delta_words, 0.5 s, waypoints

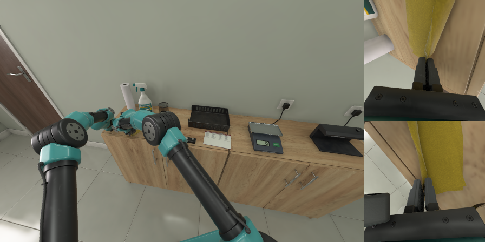R -363 674 677, -32 91 27, 63 -1 78, 7. L -478 671 750, 14 72 68, -47 65 -60, 2. Camera 711, 0 65 76, 100 0 0

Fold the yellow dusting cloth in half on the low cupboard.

R left 8 down 15 near 9 tipnear 1 close 1 L left 6 down 15 near 9 tipnear 1 tipleft 1 open 3
